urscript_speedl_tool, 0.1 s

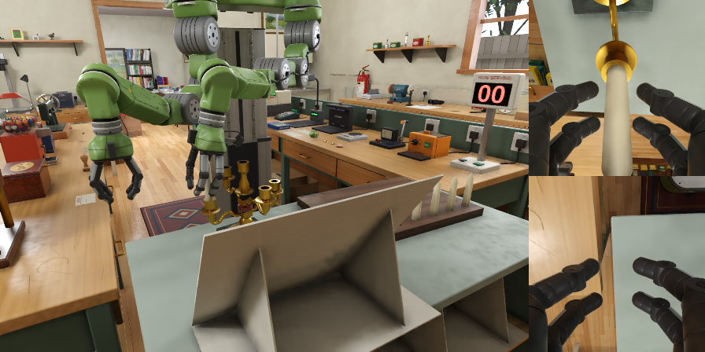R -357 292 721, 0 100 0, 89 0 45, 29, tips 18 -23 147, 18 22 147, -18 22 147, -18 -22 147. L -158 280 723, -21 97 -13, 50 -1 -87, 34, tips 18 25 147, 18 -25 147, -18 -25 146, -18 24 146. Base. Camera 1321, -1 33 94, 100 2 0

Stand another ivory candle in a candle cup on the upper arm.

speedl(in_tool([0.000, 0.000, 0.000, 0.00, 0.00, 0.00]), a=5) # right
rq_move(195) # right
set_thumb([0.000, 0.000, 0.000]) # right
set_index([0.000, 0.000, 0.000]) # right
set_middle([0.000, 0.000, 0.000]) # right
set_ring([0.000, 0.000, 0.000]) # right
speedl(in_tool([0.028, -0.002, -0.016, 0.00, 0.00, 0.00]), a=5) # left
rq_move(187) # left
set_thumb([0.000, 0.000, 0.000]) # left
set_index([0.000, 0.000, 0.000]) # left
set_middle([0.000, 0.000, 0.000]) # left
set_ring([0.000, 0.000, 0.000]) # left
set_base([0.000, 0.000, 0.00])
